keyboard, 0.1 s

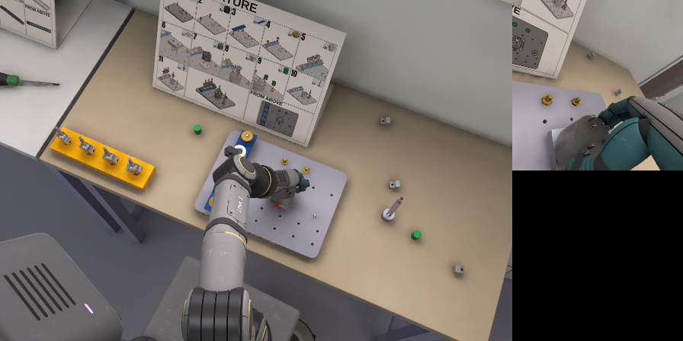R 67 1058 384, 1 100 1, 96 -1 26, 51, tips 20 8 104, 17 73 105, 3 69 105. Base. Camera 1126, 1 93 38, 100 -1 0

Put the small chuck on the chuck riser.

> f1 x15
